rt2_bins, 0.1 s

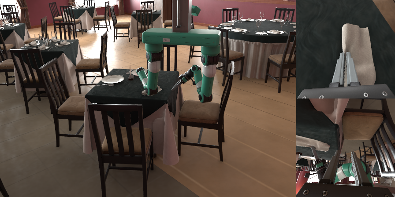R 153 96 880, -9 71 -69, -99 -13 0, 31. L 342 367 777, 53 -12 -84, -21 -98 1, 4. Base. Camera -1861 -416 1757, 85 31 -42, 33 -94 -4

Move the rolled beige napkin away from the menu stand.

0 128 128 128 128 128 128 158 128 128 128 128 128 128 255 128 128 128
